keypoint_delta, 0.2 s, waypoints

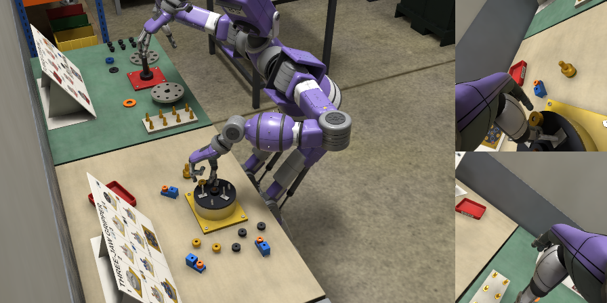R -266 880 1647, 0 100 0, -90 0 -43, 96, tips 15 -12 123, 21 106 124, 4 106 125, -13 107 122. L -106 1113 1208, -5 97 -24, 97 -1 -24, 20, tips 15 -23 124, 15 -71 126, 6 -44 74, -10 -40 66. Base. Camera 1211, -1 64 77, 100 2 0

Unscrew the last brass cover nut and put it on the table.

R500499500500501500500501500 L519501485446500506482500544t500500500i500500500m500500500r500499499 B500500500
